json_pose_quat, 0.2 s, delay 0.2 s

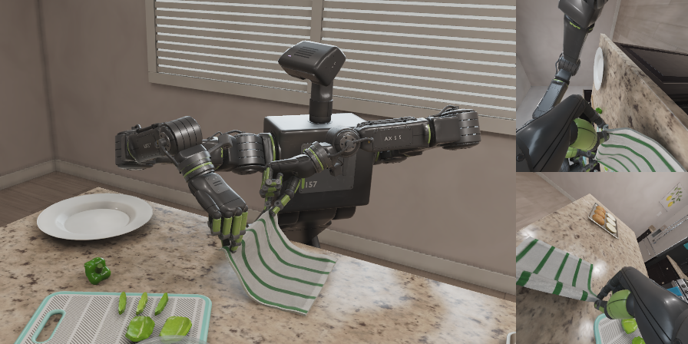R 494 -367 100, 4 1 -100, 82 57 4, 0, tips 15 42 125, 16 57 126, 7 45 63, -10 42 56, -22 42 51. L 353 -244 99, 50 -50 -71, 64 76 -8, 0, tips 12 -37 125, 16 -53 126, 6 -46 62, -10 -43 55, -22 -42 50. Camera 1371 -562 571, -90 26 -34, 26 96 3
{"right": {"position": [0.494, -0.367, 0.100], "rotation": [0.016, 0.465, 0.885, 0.015], "gripper": 0.000, "thumb": [0.015, 0.042, 0.125], "index": [0.016, 0.057, 0.126], "middle": [0.007, 0.045, 0.063], "ring": [-0.010, 0.042, 0.056], "little": [-0.022, 0.042, 0.051]}, "left": {"position": [0.353, -0.244, 0.099], "rotation": [0.343, 0.302, 0.874, -0.166], "gripper": 0.000, "thumb": [0.012, -0.037, 0.125], "index": [0.016, -0.053, 0.126], "middle": [0.006, -0.046, 0.062], "ring": [-0.010, -0.043, 0.055], "little": [-0.022, -0.042, 0.050]}}

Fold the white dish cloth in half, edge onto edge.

{"right": {"position": [0.488, -0.370, 0.185], "rotation": [0.026, 0.487, 0.872, 0.038], "thumb": [0.020, 0.076, 0.106], "index": [0.024, 0.022, 0.107], "ring": [-0.010, 0.043, 0.056], "little": [-0.021, 0.042, 0.051]}, "left": {"position": [0.355, -0.241, 0.185], "rotation": [0.360, 0.323, 0.856, -0.182], "thumb": [0.017, -0.057, 0.118], "index": [0.020, -0.032, 0.118], "middle": [0.007, -0.045, 0.062], "little": [-0.022, -0.042, 0.051]}}
